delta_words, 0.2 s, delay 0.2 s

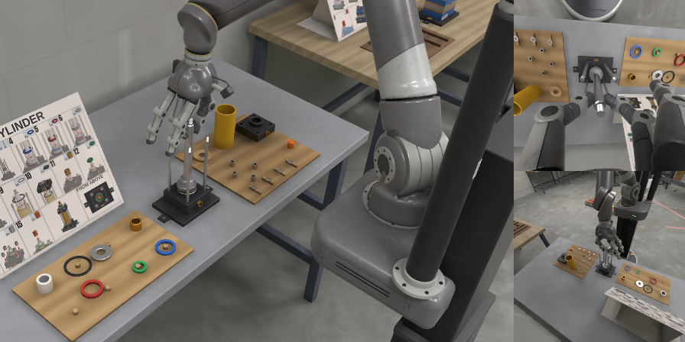R -75 870 1256, -6 100 -4, -62 -7 -78, 13, tips 0 -20 175, 30 95 176, 0 16 177, -30 95 176. Base. Camera 1101, 6 62 79, 100 -10 0

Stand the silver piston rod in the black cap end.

R down 5 tipaway 0 close 13t500530485i500500500m500458474r500500500
